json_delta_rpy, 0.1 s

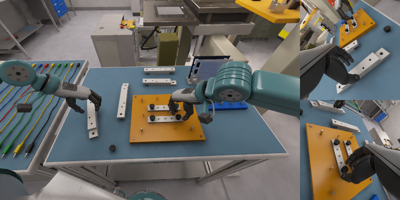R 440 -1 59, -5 -8 -100, 50 86 -9, 28, tips 15 24 124, 23 67 125, 6 68 125. L 362 341 49, 1 -1 -100, -60 80 -2, 39, tips 15 -20 125, 24 -74 125, 6 -74 126. Base. Head 18 50. Camera 163 24 445, 61 20 -77, 31 -95 0

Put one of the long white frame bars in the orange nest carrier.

{"right": {"position": {"x": 0.6, "y": -17.7, "z": 12.3}, "rotation": {"roll": 0.4, "pitch": -0.4, "yaw": -1.2}, "grip": 0.30}}
